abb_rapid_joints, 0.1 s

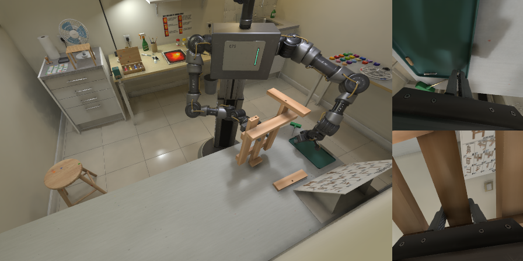R joints 27 8 -89 101 53 -23 13, 481 116 251, 83 56 1, -56 83 0, 48. L joints 71 52 -123 88 -58 10 -40, 311 431 33, -44 -11 -89, 25 -97 0, 5. Torso joints 885. Base. Camera 1135 -186 975, -69 -6 -73, -7 100 -2
T_ROB_R: MoveAbsJ [26.8,7.6,-88.9,100.8,53.1,-23.4,13.1], vmax, fine, tool0;
T_ROB_R: g_MoveTo 47.7;
T_ROB_L: MoveAbsJ [70.6,51.7,-123.4,88.1,-57.9,10.2,-39.8], vmax, fine, tool0;
T_ROB_L: g_MoveTo 5.5;
Set_torso [885.3];
Set_base [0.0,0.0,0.0];

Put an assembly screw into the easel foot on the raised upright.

T_ROB_R: MoveAbsJ [26.7,7.7,-89.0,100.4,52.9,-23.5,13.3], vmax, fine, tool0;
T_ROB_R: g_MoveTo 37.8;
T_ROB_L: MoveAbsJ [76.6,56.7,-122.2,96.7,-61.0,8.4,-41.0], vmax, fine, tool0;
T_ROB_L: g_MoveTo 0.0;
Set_base [0.1,0.0,0.0];
